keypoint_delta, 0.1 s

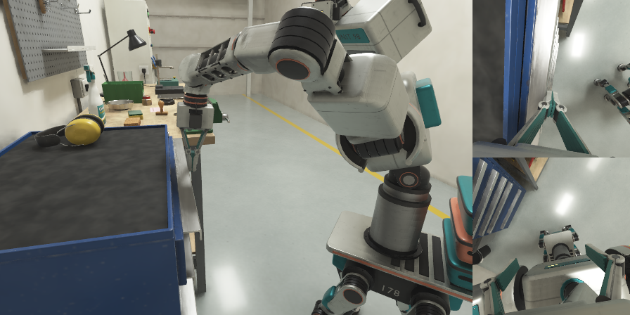R 292 48 1017, 5 100 -3, 52 0 85, 144. L -128 329 767, -10 99 -3, 98 10 18, 0. Camera 1248, 0 37 93, 100 -1 0

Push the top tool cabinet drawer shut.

R499500500 L492501499498500499498500499
